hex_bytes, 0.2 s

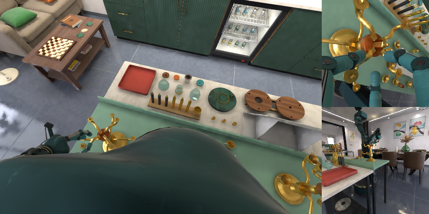R -325 606 155, 48 74 48, 87 -35 -34, 35, tips 0 -26 153, 22 12 153, -23 13 153. Base. Camera 1639, 0 89 46, 100 0 0

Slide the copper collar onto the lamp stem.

83581E77882D7EC81BBE880080080080C80A7FC800800800800800800
